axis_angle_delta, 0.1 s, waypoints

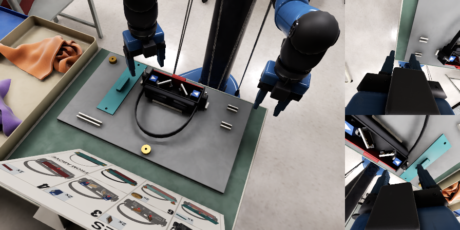R 466 -26 107, 0 0 -100, 86 -51 0, 78. L 404 319 121, 6 2 -100, 17 -98 -1, 42. Base. Camera 825 291 632, -44 -27 -86, -56 83 3

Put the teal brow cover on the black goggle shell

right position: 2.0 -2.7 -0.6; rotation: 0.01 -0.02 1.00 17.1
left position: 0.0 0.0 -0.1
base: 0.0 0.0 0.0
